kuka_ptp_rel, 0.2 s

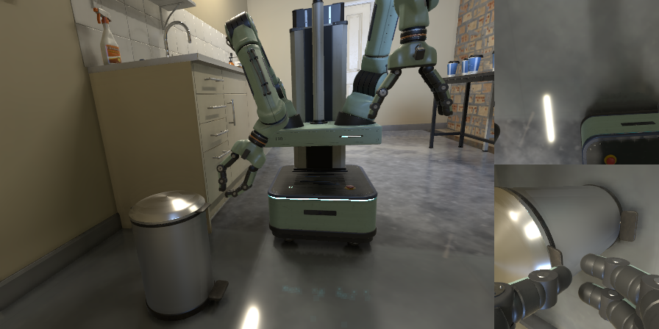R joints -6 54 0 104 -97 66 -34, 613 -292 408, 14 -56 -82, 10 83 -55, 6, tips 0 -16 177, 15 13 178, -15 13 178. L joints -35 24 -37 107 -24 63 77, 540 242 624, 0 0 -100, 0 -100 0, 152, tips 0 92 177, 15 -91 178, -15 -91 178. Torso joints 110. Camera 1388 -3 686, -94 -26 -24, -25 97 -7

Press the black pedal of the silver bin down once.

R: PTP_REL {A1 0.91, A2 2.14, A3 0.28, A4 -1.08, A5 -1.37, A6 -0.31, A7 1.32}
R: GRIP(1.2)
R: SET_thumb({thumb_x 0.0, thumb_y 2.9, thumb_z 0.9})
R: SET_index({index_x 0.0, index_y 0.5, index_z 0.9})
R: SET_middle({middle_x 0.0, middle_y 0.5, middle_z 0.9})
